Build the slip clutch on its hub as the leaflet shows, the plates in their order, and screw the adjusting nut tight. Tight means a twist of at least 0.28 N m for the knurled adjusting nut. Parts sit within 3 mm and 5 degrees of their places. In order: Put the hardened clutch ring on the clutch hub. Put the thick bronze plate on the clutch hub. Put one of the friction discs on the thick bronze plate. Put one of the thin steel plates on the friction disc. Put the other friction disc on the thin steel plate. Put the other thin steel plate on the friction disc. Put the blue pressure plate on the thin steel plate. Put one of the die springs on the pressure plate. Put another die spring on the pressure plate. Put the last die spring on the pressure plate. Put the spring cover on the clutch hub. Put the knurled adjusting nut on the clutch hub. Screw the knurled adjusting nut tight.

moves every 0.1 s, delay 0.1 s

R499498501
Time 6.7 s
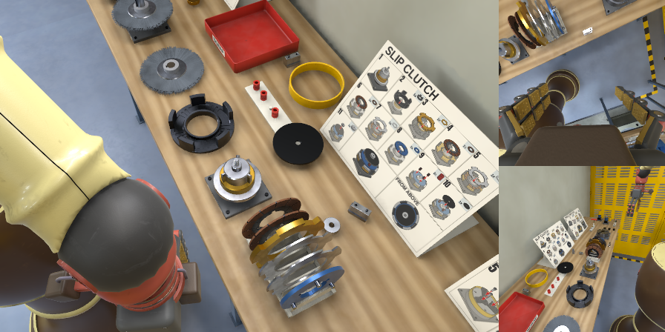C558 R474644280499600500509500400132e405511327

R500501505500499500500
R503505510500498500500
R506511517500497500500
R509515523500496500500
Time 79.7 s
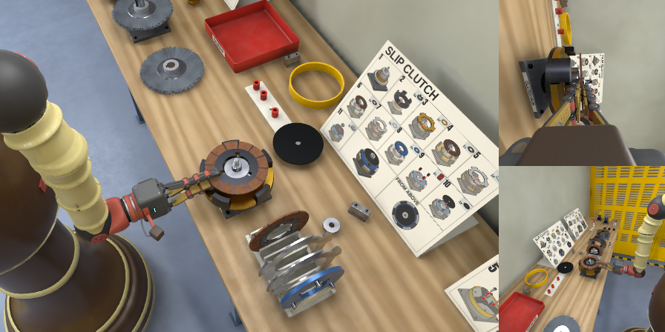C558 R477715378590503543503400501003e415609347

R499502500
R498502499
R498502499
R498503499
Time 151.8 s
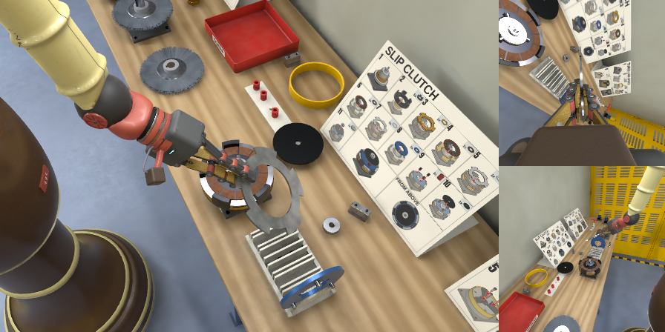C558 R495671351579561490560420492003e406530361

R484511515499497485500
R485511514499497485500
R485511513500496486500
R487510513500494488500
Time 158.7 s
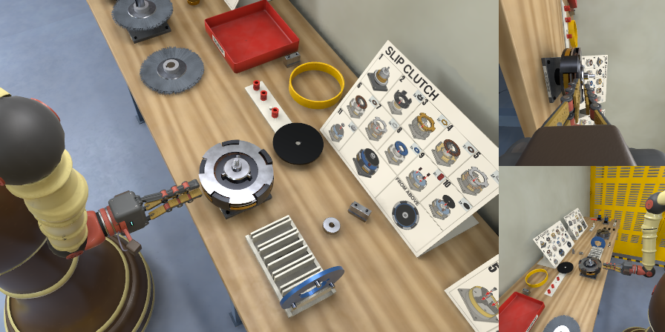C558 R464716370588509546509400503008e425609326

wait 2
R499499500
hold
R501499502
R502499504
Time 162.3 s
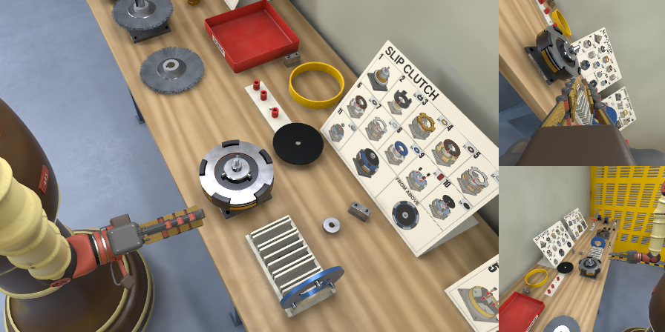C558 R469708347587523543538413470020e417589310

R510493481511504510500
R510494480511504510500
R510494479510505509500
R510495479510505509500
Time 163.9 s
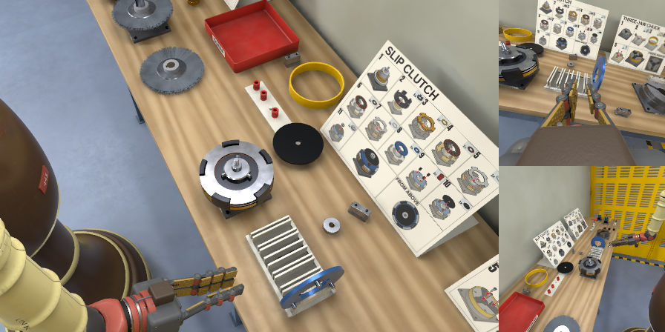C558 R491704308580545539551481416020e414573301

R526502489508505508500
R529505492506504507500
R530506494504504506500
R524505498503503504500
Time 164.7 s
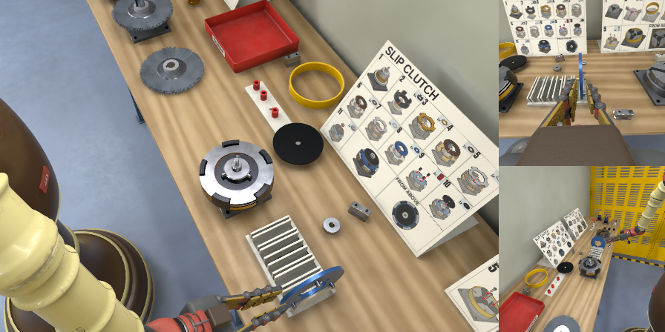C558 R509708302577551538544501410020e421578303

hold
hold
R500499501
R501499502
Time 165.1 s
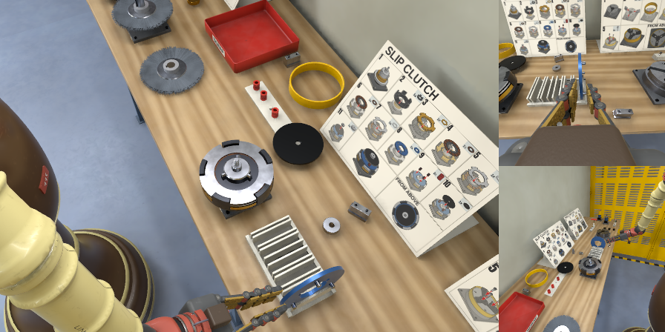C558 R509708302577551538544501410020e421578303

R501500503500499500500
R502500504
R502501504
R503501504
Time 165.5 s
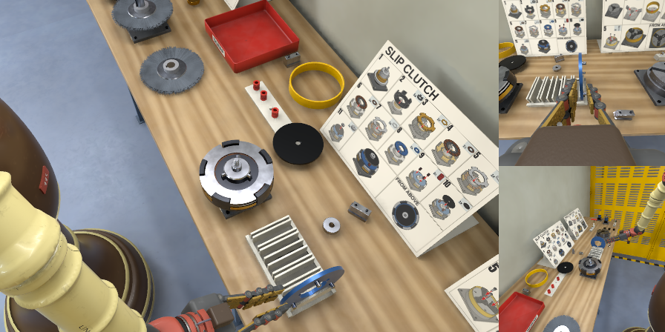C558 R511709303577551539545501411020e422579304

R503501505
R503501505
R502501504
R503501504
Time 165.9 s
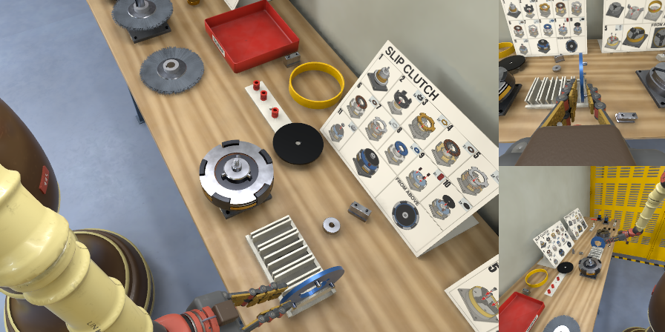C558 R512710304577551539545501411020e423581305

R503501503
R503501503
R503501503
R504501503
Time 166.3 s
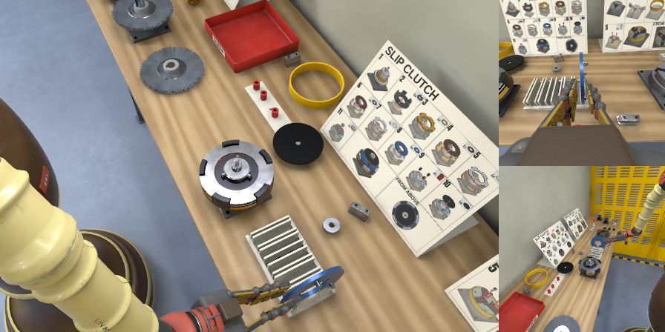C558 R514712305577551539545501411020e424582305

R504501503
R503501503
R503501503
R504500503
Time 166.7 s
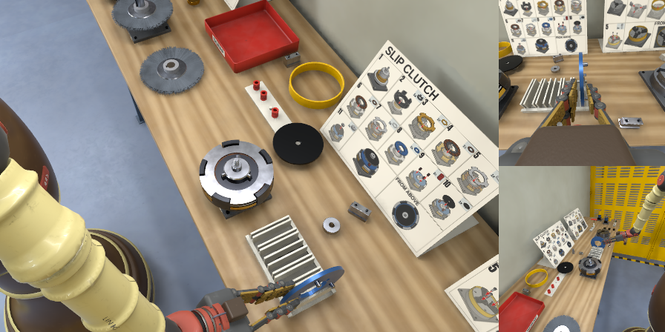C558 R516713306577551539545501411020e425583306

R504500503
R503501503
R502500502
R502499502
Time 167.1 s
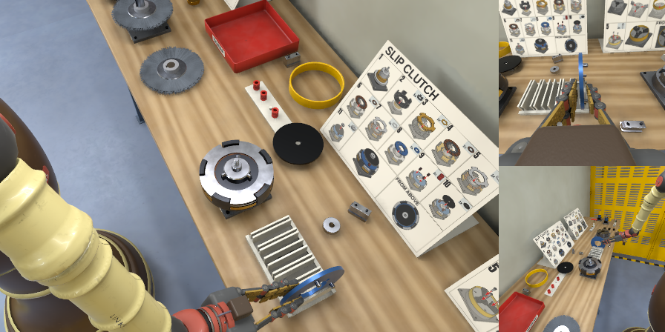C558 R518714307577551539545501411020e427585307

hold
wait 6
R498498501500500500480
hold
hold
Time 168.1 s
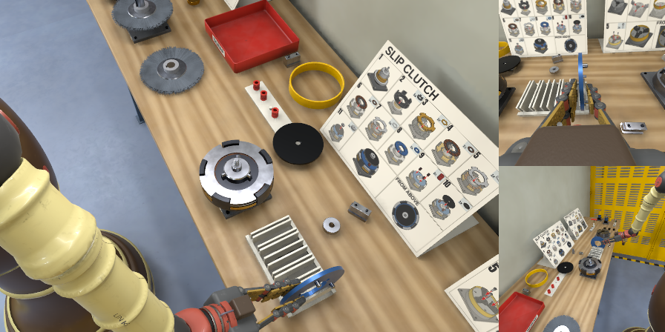C558 R519714307577551539545501410020e427585307

hold
hold
hold
hold
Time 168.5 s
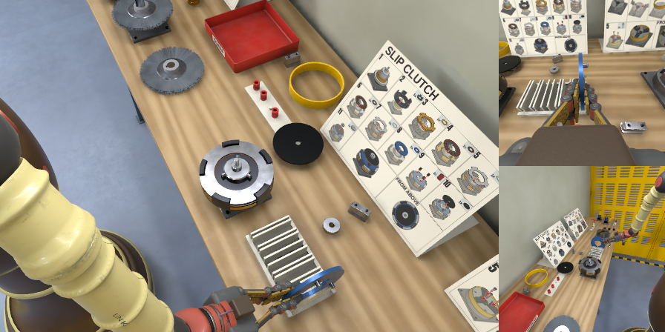C558 R519714307577551539545501410008e427585307

hold
hold
hold
hold
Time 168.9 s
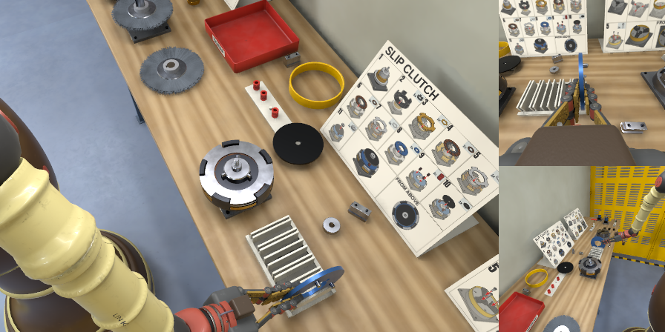C558 R519714307577551539545501410008e427585307

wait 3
R499496501
R499495501
R499492501
R498490500
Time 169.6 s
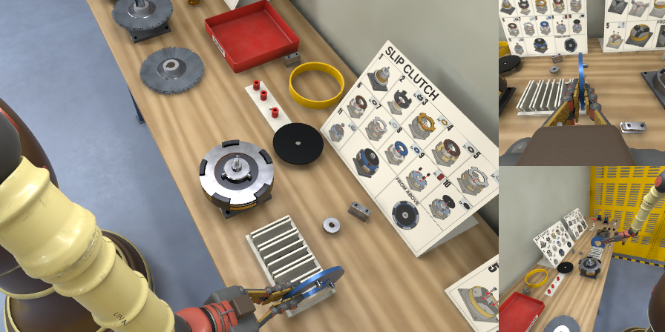C558 R519714307576552539544501410008e427584307

R499487500
R500485500
R500486501
R499487500501500497500
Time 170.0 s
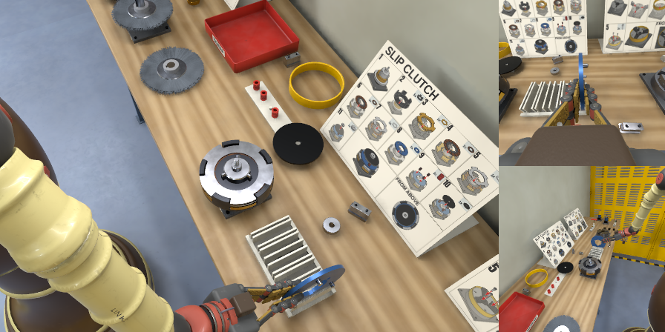C558 R519710307576552539545501410008e426581308

R499490500
R498492500501500497500
hold
hold
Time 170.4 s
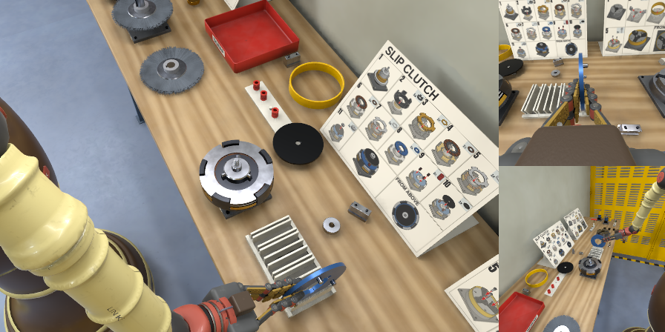C558 R519708307577551539545501410008e426580308

hold
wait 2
R498488501
R498480500
R499472500
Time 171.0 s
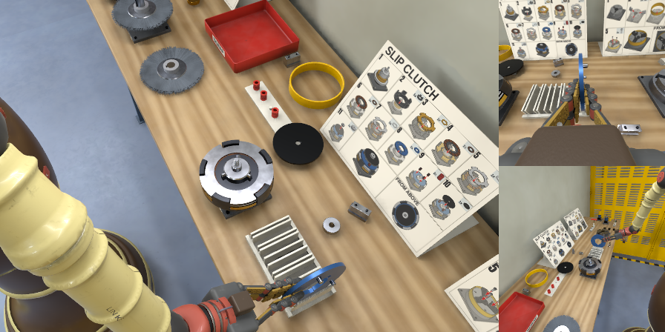C558 R519706307577551539544501410008e425577309

R498471501500499497500
R497476503497497494500
R495484505494495492500
R492490509492494491500
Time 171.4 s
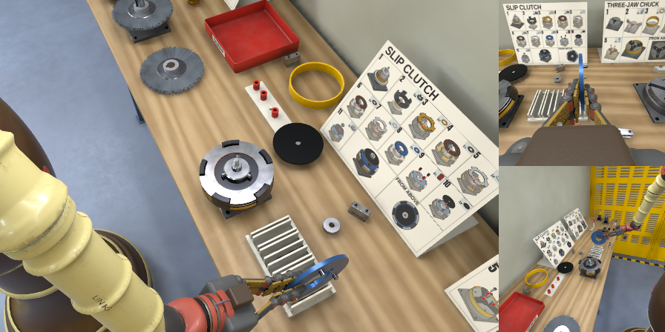C558 R518697308578549539547495412008e422570310

R490490512491494490500
R487491515491494490500
R485493517491494490500
R486493517491494490500
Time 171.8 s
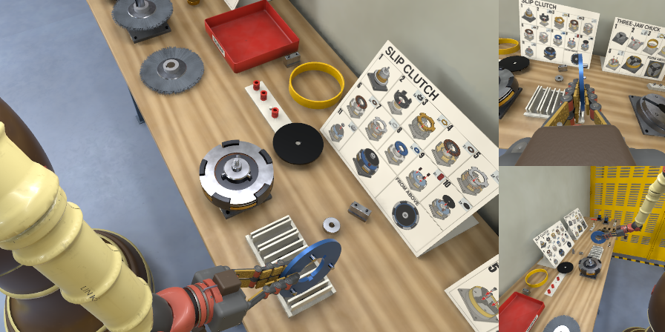C558 R514695313580546539553477418008e421568312

R486494517491494491500
R487495517491494490500
R488496516491495489500
R488497517491495489500e506506502
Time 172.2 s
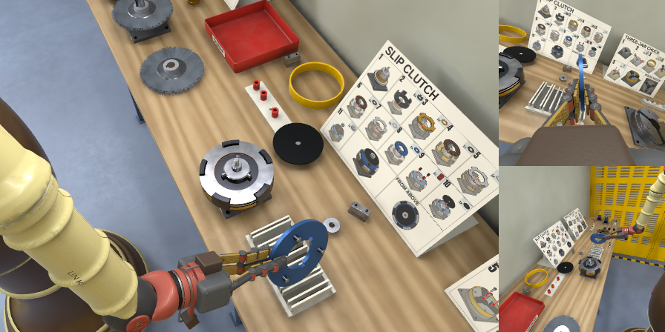C558 R509694319582542539555461426008e420567313

R489497516491495489500
R490497516491495489500
R488500517491495490500
R488497518491495489500
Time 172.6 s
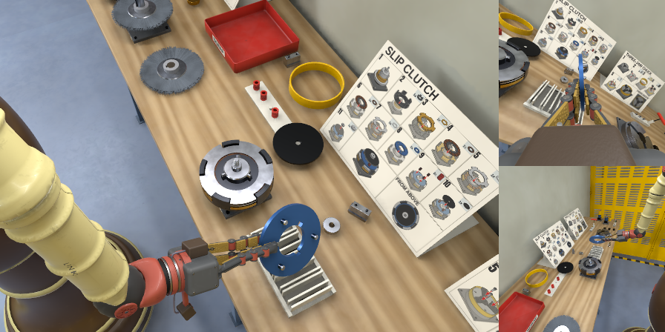C558 R505694327585535539553441439008e421570315

R488497519491495489500
R488498519491495489500
R489498519491496489500
R488498519492496489500
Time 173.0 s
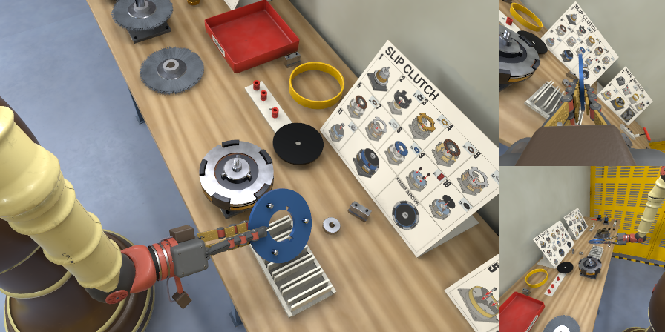C558 R501694334587530540548427451008e422572317

R487499520492495489500
R486499521491495489500
R486499522491496489500
R485499524491497489500
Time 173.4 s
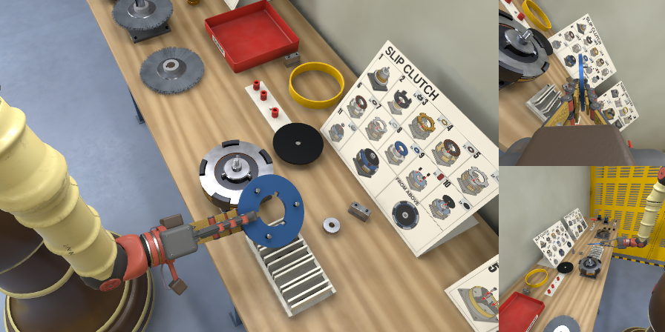C558 R496695342588524542540415465008e423576319

R484500526491497488500
R483502528492497488500
R483504528492498488500
R483504529491498488500e512522515
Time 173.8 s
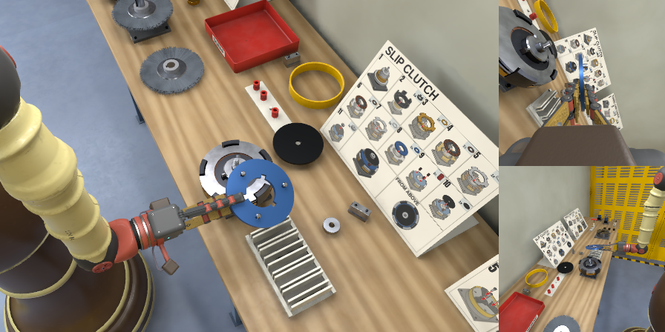C558 R490697353589517542527406480008e425581324

R482504530491497488500
R482506531492497488500
R482507532494498489500
R483507532495499491500
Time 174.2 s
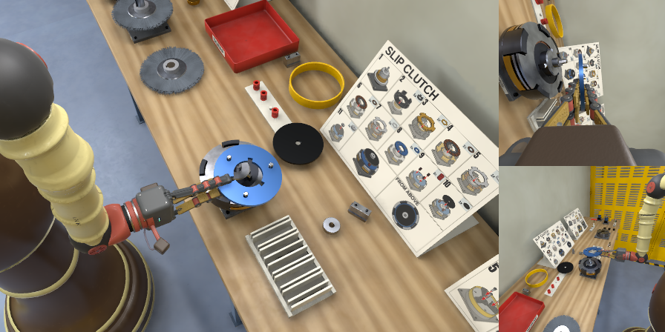C558 R483700365590509543512401494008e428591331

R485508530497499493500
R490513519499499496500
R496517507499499499500
R499516500
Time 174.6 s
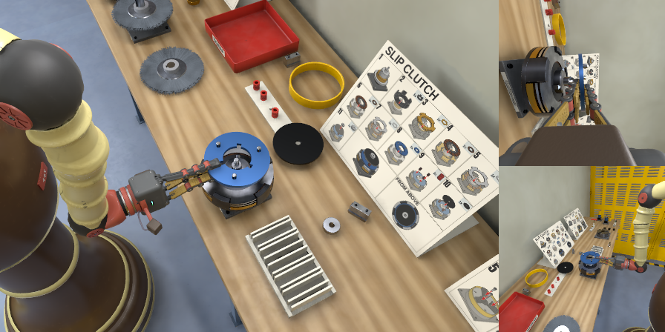C558 R477707378590504544504400501008e431602341

R499512500
R499505501501500499500
hold
hold
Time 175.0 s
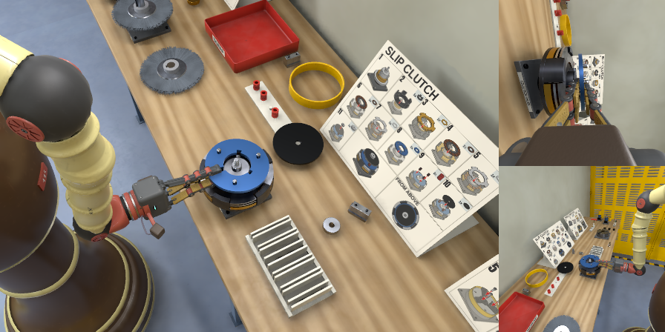C558 R477712378589506544506400501008e432605341

hold
hold
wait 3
R500496499
hold
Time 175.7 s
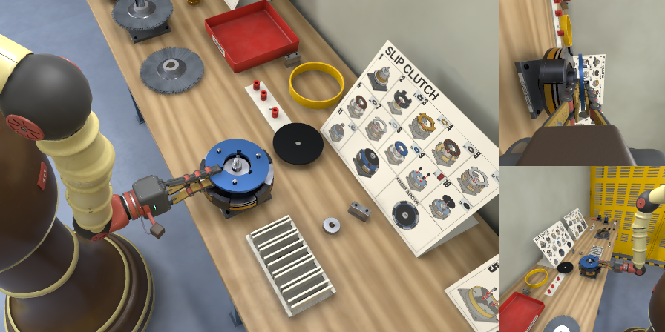C558 R477712378589506544506400502008e432605341

hold
hold
R498497500
R498498499500499498500
R498499499500498498500
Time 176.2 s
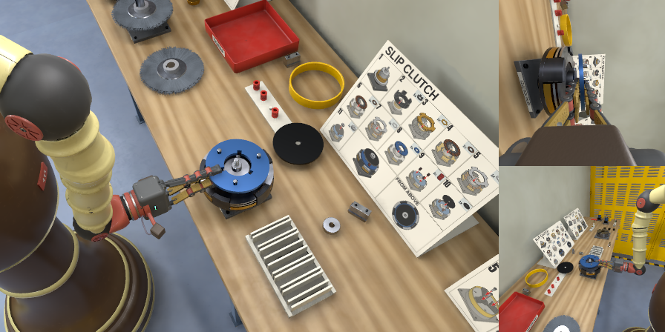C558 R478712377589506544506400502008e432605341

R499498499500498498500
R499498499500498498500
R499497499501498498500
R499497499501499498500
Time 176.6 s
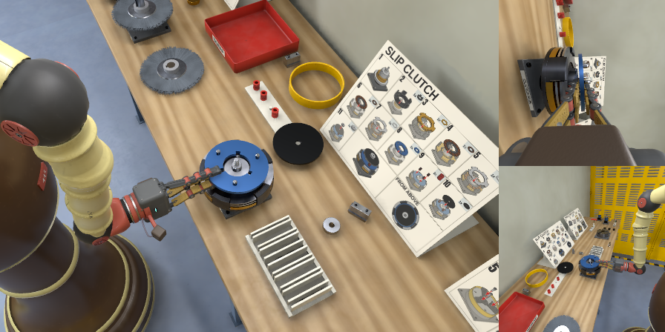C558 R477713377588507548506400503008e431605338

hold
R499497500
hold
hold
hold
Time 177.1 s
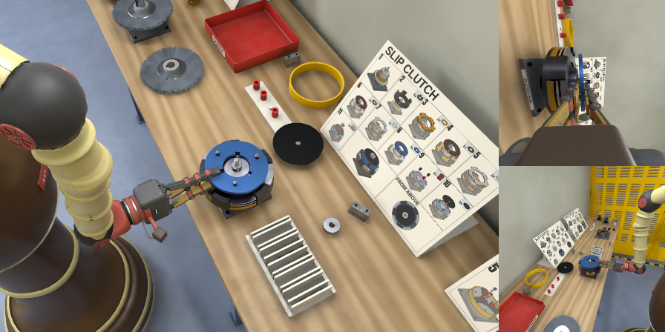C558 R477713377587507548506400503008e431605338

hold
R499498501501499499500
R499499501
R499499501501500499500
R499499500
R499499501
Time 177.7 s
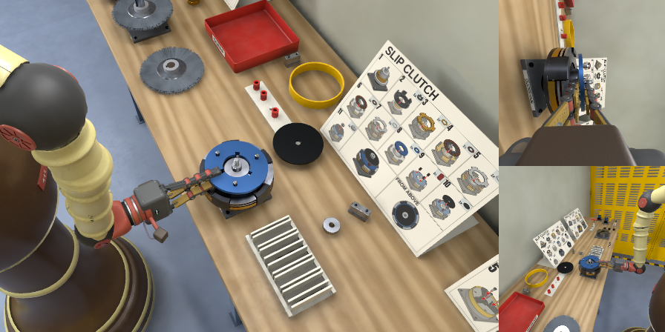C558 R477714377587508549508400503008e431605338

R499499500
R499499500
R499499500
R498500500
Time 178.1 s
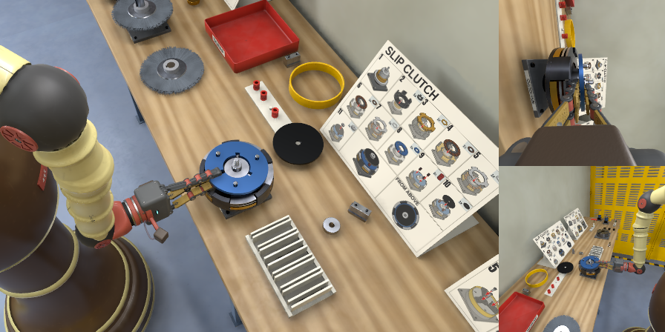C558 R477714377587508549507400503008e431606338

R498500500
R499497500501500498500
hold
hold
hold
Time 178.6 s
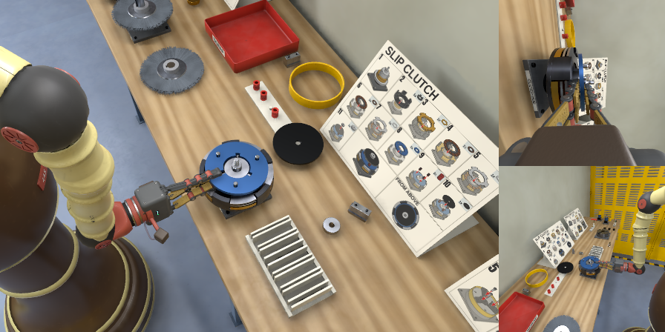C558 R477715377587508549507400503008e431607338

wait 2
R499497500501500499514
R499498500500500500505
R499497500
R499497500500500499500
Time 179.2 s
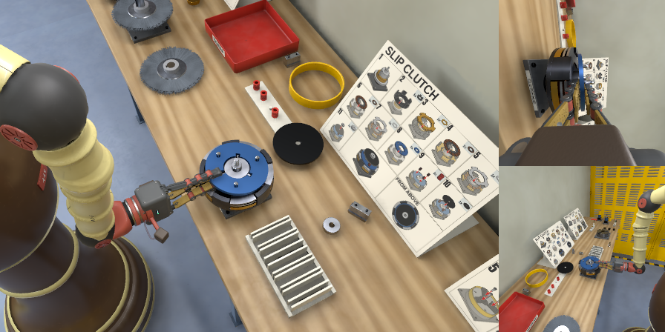C558 R477714377587509549508400503013e431605338

R499499500
hold
hold
R497499499
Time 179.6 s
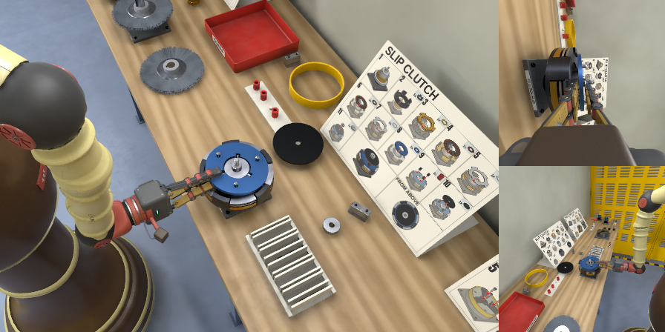C558 R477714377587509549508400503013e431606338

R495499498
R493499497
R491499496
R489500495
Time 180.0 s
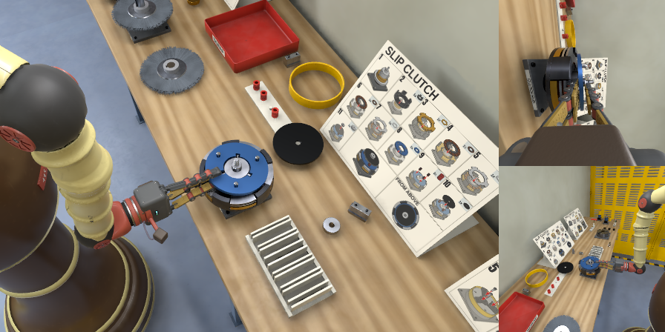C558 R477714377587508549508400503013e431606337

R487500495
R488500495
R489500496
R489500495
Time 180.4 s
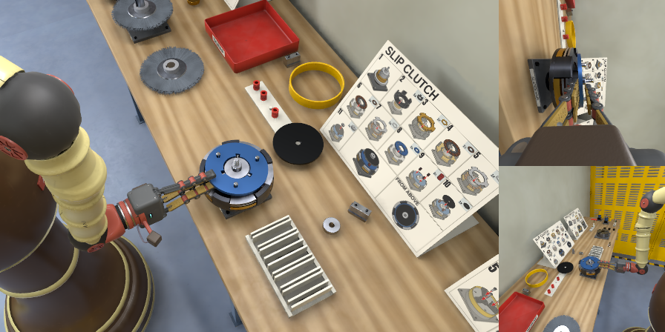C558 R473714375587508549507400503013e429606334

R489499495
R489499495
R489498494
R490498495
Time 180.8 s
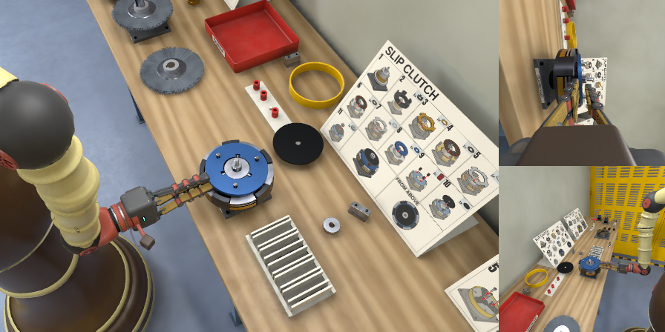C558 R470715373587508549508400503013e428607331

R492498496
R493499497
R493499497
R492499498
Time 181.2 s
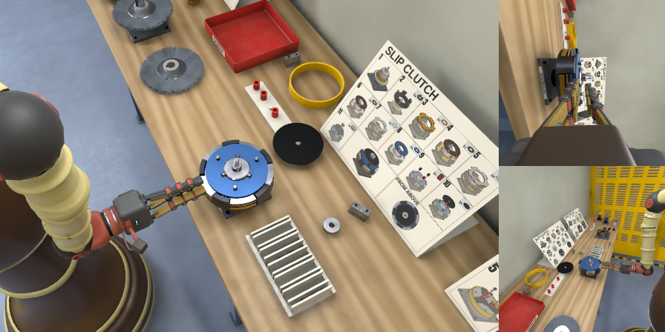C558 R466715371587508549508400503013e425607327

R492499497
hold
hold
hold
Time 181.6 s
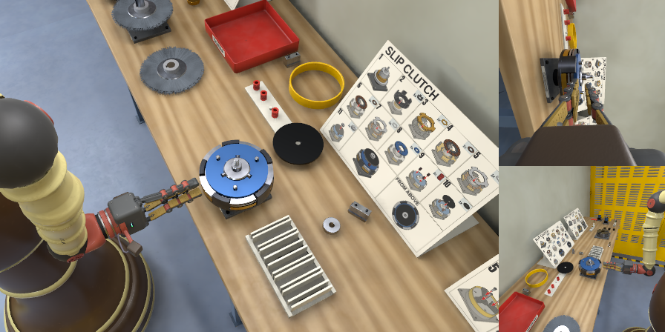C558 R465715370587508549508400503013e424608325

hold
hold
hold
R498499501
hold
